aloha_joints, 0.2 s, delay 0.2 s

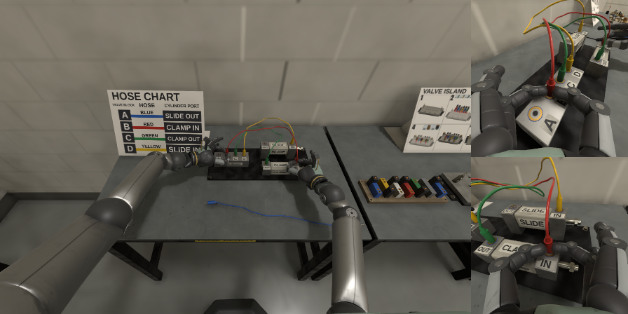R joints 4 -1 22 88 -36 -20 88, 673 -275 69, 92 24 -32, 25 -97 1, 6, tips 0 -14 129, 23 77 145, 0 10 132, -23 78 145. L joints 44 11 -28 34 -51 13 94, 732 19 65, 46 -83 -31, -87 -48 0, 6, tips 0 14 129, 23 -77 145, 0 -10 131, -23 -89 140. Torso joints 847. Base. Camera 129 -2 721, 66 -2 -75, -3 -100 0
[0.769, 0.184, -0.489, 0.590, -0.888, 0.230, 1.636, 0.05, 0.000, 0.014, 0.129, 0.023, -0.077, 0.145, 0.000, -0.010, 0.131, -0.023, -0.089, 0.140, 0.066, -0.013, 0.391, 1.530, -0.634, -0.356, 1.542, 0.05, 0.000, -0.014, 0.129, 0.023, 0.077, 0.145, 0.000, 0.010, 0.132, -0.023, 0.078, 0.145, 0.847, 0.000, 0.000, 0.000]

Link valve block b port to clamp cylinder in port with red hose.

[0.783, 0.175, -0.506, 0.546, -0.884, 0.247, 1.626, 0.00, 0.000, -0.001, 0.119, 0.023, -0.077, 0.145, 0.000, 0.014, 0.114, -0.023, -0.089, 0.139, 0.069, -0.012, 0.390, 1.508, -0.628, -0.344, 1.532, 0.00, 0.000, 0.001, 0.117, 0.023, 0.077, 0.145, 0.000, -0.014, 0.115, -0.023, 0.078, 0.145, 0.846, 0.000, 0.000, 0.000]
